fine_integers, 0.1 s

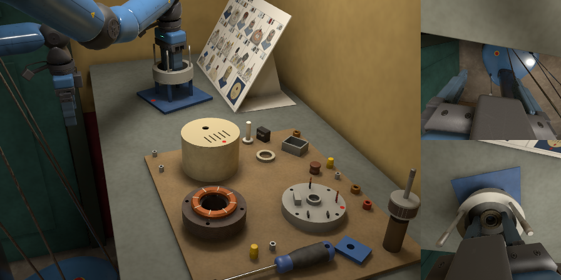R 461 256 940, 1 1 -100, 36 -93 0, 43. L 160 211 866, 0 0 -100, 0 -100 0, 94. Base. Camera 252 -916 1406, 23 83 -51, 96 -27 -1
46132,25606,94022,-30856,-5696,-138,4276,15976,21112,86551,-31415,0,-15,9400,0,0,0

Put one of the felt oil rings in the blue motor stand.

46138,25571,93844,-30858,-5696,16,5677,16067,21118,86537,-31417,0,4,9400,1,-15,-2
